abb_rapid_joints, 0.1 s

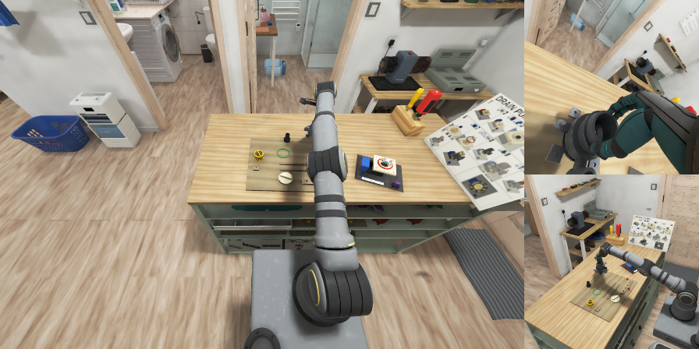R joints -3 63 -32 32 14 55 26, 709 -105 162, 0 0 -100, 83 -56 0, 47, tips 14 7 105, 20 66 105, 5 68 106. Torso joints 594. Base. Head 0 53. Camera 15 159 678, 60 0 -80, 0 -100 0
MoveAbsJ [-3.4,63.5,-32.3,32.0,13.7,54.6,25.8], vmax, fine, tool0;
g_MoveTo 47.1;
Set_thumb [13.6,7.5,104.7];
Set_index [20.0,66.0,105.4];
Set_middle [5.2,68.4,106.0];
Set_torso [594.1];
Set_base [0.0,0.0,0.0];
Set_head [-0.1,52.9];

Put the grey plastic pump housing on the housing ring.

MoveAbsJ [-3.4,63.4,-32.3,32.0,13.7,54.6,25.7], vmax, fine, tool0;
g_MoveTo 32.2;
Set_thumb [14.9,36.5,98.7];
Set_index [19.1,51.9,103.2];
Set_middle [5.2,51.5,101.3];
Set_base [-0.2,-1.6,0.0];
Set_head [0.1,52.9];
